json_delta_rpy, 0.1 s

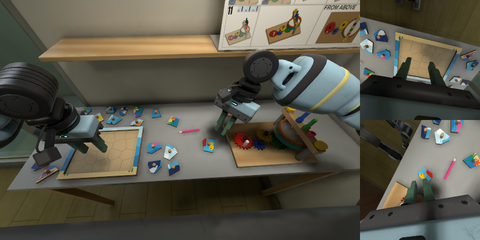R 449 -155 879, -24 26 -94, 74 68 0, 16. L 393 238 892, 0 0 -100, 0 100 0, 45. Base. Head -3 52. Camera 211 -4 1237, 62 -3 -78, -5 -100 0

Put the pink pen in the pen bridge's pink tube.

{"right": {"position": {"x": 7.5, "y": 5.6, "z": -6.3}, "rotation": {"roll": 1.7, "pitch": 1.4, "yaw": -3.2}}}
